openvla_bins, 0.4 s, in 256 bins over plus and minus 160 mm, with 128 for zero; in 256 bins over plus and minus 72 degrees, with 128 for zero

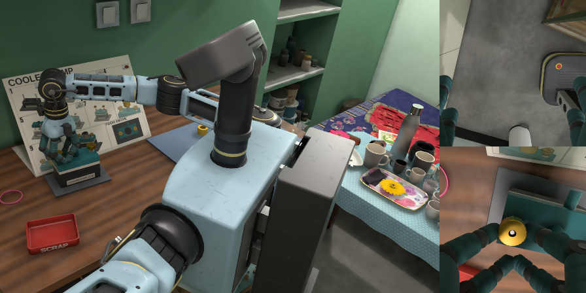R -445 27 1147, -11 83 55, 62 -38 69, 19, tips 18 -18 131, 19 17 131, -19 6 130, -19 -5 130. L -462 282 559, -11 83 55, 44 -45 77, 112, tips 19 66 131, 19 -66 131, -19 -66 131, -19 66 131. Base. Camera 811, 11 -83 -55

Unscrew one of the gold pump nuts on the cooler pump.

128 128 129 129 124 125 9 128 124 130 128 134 130 128 133 131 128 123 131 128 128 128 128 128 128 255 128 128 128 128 128 128 128 128 128 128 128 128 128 128 128
